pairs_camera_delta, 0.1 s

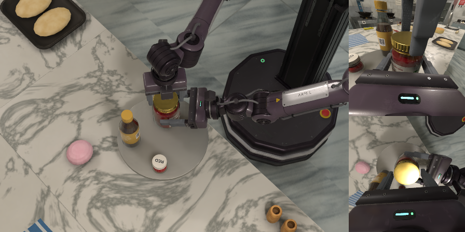R -24 -49 1543, 1 44 90, 99 -13 5, 76. L -25 -21 1599, -97 2 23, 8 -90 43, 77. Camera 1579, -1 -44 -90

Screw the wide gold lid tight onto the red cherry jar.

R: position x=+0 y=+0 z=+0 grip=+7 | L: position x=+0 y=+0 z=+0 rotation rx=+0.0 ry=-0.1 rz=-0.1 grip=-10
